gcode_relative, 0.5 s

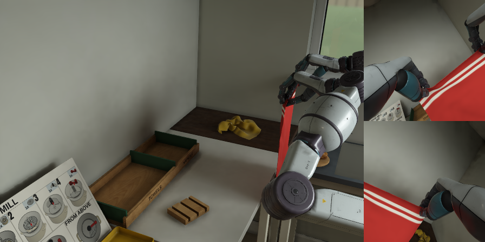R 675 -267 1284, 62 -1 -79, 79 -2 62, 0, tips 22 47 154, 30 63 155, 5 64 155. L 660 -20 1283, 61 -10 -79, -78 12 -62, 0, tips 20 -45 154, 30 -61 154, 6 -61 155. Base. Camera 342 1371 1803, 43 -81 -41, -88 -48 1

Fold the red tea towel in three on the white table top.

G4 P0
